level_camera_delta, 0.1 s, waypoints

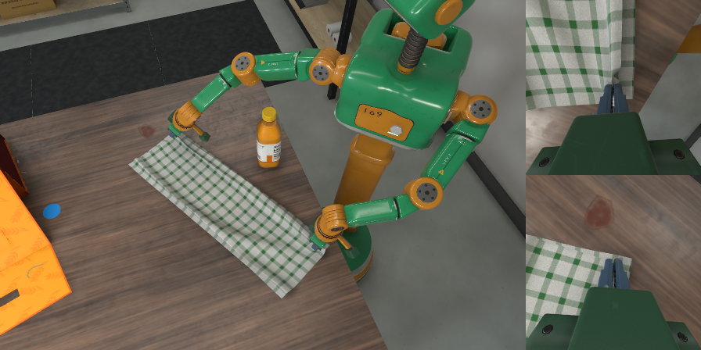R -308 1014 793, -43 84 33, 57 -3 82, 3. L 149 1018 393, -6 99 10, 65 -3 76, 2. Camera 1043, 0 85 52, 100 0 0

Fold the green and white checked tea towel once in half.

R493511497500500500502 L499512499500500500499
